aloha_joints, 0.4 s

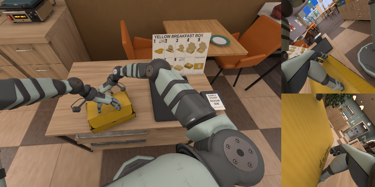R joints 94 3 25 51 -23 -39 -73, 588 -3 804, 1 10 -99, 7 99 10, 81, tips 10 -10 103, 17 89 104, 3 89 105, -11 90 102. L joints 120 5 23 91 -22 -43 -78, 433 2 893, -18 1 -98, 26 97 -4, 81, tips 13 10 103, 18 -89 104, 7 -93 104, -11 -90 102. Torso joints 708. Base. Head -25 55. Camera 122 -30 1430, 52 -24 -82, -42 -91 0
[2.095, 0.083, 0.403, 1.584, -0.385, -0.744, -1.354, 1.00, 0.013, 0.010, 0.103, 0.018, -0.089, 0.104, 0.007, -0.093, 0.104, -0.011, -0.090, 0.102, 1.632, 0.061, 0.437, 0.885, -0.403, -0.682, -1.277, 1.00, 0.010, -0.010, 0.103, 0.017, 0.089, 0.104, 0.003, 0.089, 0.105, -0.011, 0.090, 0.102, 0.708, 0.000, 0.000, 0.000, -0.435, 0.960]

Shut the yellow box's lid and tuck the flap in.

[2.095, 0.083, 0.401, 1.583, -0.381, -0.737, -1.351, 0.91, 0.013, 0.010, 0.103, 0.018, -0.089, 0.105, 0.002, -0.084, 0.106, -0.011, -0.090, 0.102, 1.635, 0.061, 0.436, 0.893, -0.404, -0.679, -1.277, 1.00, 0.016, -0.011, 0.103, 0.018, 0.090, 0.104, 0.003, 0.089, 0.105, -0.010, 0.090, 0.102, 0.708, 0.000, 0.000, 0.000, -0.435, 0.960]
